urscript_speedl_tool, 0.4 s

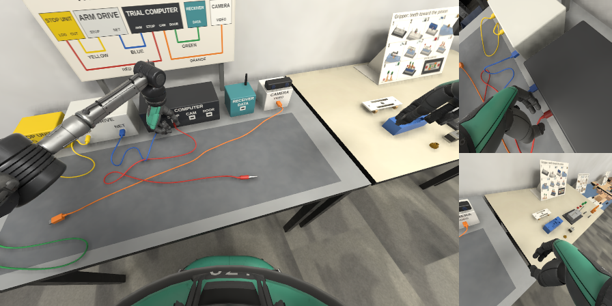R 406 290 305, -32 95 5, 70 20 68, 19, tips 17 49 121, 21 82 126, 4 83 125, -10 40 66, -21 39 59. L -216 474 477, 45 87 21, 83 -50 25, 26, tips 15 -26 124, 24 -67 125, 6 -67 126, -10 -40 66, -22 -39 60. Base. Head 0 49. Camera 527, 0 80 59, 100 0 0

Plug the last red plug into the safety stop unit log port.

speedl(in_tool([0.000, 0.000, 0.000, 0.00, 0.00, 0.00]), a=5) # right
rq_move(205) # right
set_thumb([0.000, 0.000, 0.000]) # right
set_index([0.000, 0.000, 0.000]) # right
set_middle([0.000, 0.000, 0.000]) # right
set_ring([0.000, 0.000, 0.000]) # right
set_little([0.000, 0.000, 0.000]) # right
speedl(in_tool([-0.100, 0.043, -0.084, 0.09, -0.19, 0.39]), a=5) # left
rq_move(183) # left
set_thumb([0.000, 0.000, 0.000]) # left
set_index([0.000, 0.000, 0.000]) # left
set_middle([0.000, 0.000, 0.000]) # left
set_ring([0.000, 0.000, 0.000]) # left
set_little([0.000, 0.000, 0.000]) # left
set_base([0.000, 0.000, 0.000])
set_head([0.00, 0.00])
